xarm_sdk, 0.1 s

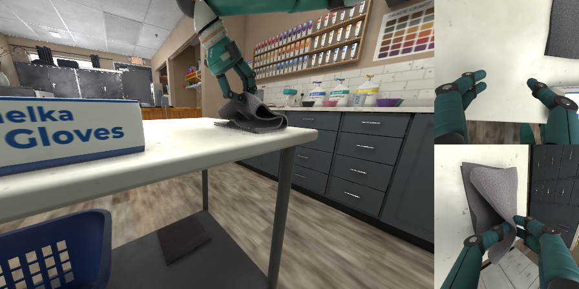R 469 -347 930, -2 -59 -80, -2 -80 59, 2, tips 0 -2 144, 12 18 147, -12 18 146. L 499 290 972, 30 0 -95, 1 -100 0, 70, tips 0 44 146, 12 -42 147, -12 -43 147. Head -34 14. Camera 166 -53 907, 80 -55 -25, -56 -83 0
right.set_servo_cartesian([468.8, -346.9, 930.1, 143.6, 0.1, -1.7])
right.set_gripper_position(16)
right.move_thumb(0.0, -1.6, 143.8)
right.move_index(11.5, 17.8, 146.6)
right.move_middle(-11.5, 17.9, 145.9)
left.set_servo_cartesian([498.5, 290.4, 972.1, -180.0, -17.3, 0.5])
left.set_gripper_position(471)
left.move_thumb(0.0, 44.2, 145.7)
left.move_index(11.5, -42.5, 146.9)
left.move_middle(-11.5, -43.1, 146.7)
head.move(-34.4, 14.3)

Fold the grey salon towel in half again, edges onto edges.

right.set_servo_cartesian([469.5, -342.5, 925.2, 142.6, -0.2, -1.7])
right.set_gripper_position(0)
right.move_thumb(0.0, 6.4, 140.0)
right.move_index(11.5, 9.4, 143.6)
right.move_middle(-11.5, 10.7, 143.6)
left.set_servo_cartesian([498.6, 290.3, 972.1, -180.0, -17.3, 0.5])
left.set_gripper_position(470)
left.move_thumb(0.0, 44.5, 145.7)
left.move_index(11.5, -42.8, 146.9)
left.move_middle(-11.5, -42.7, 146.7)
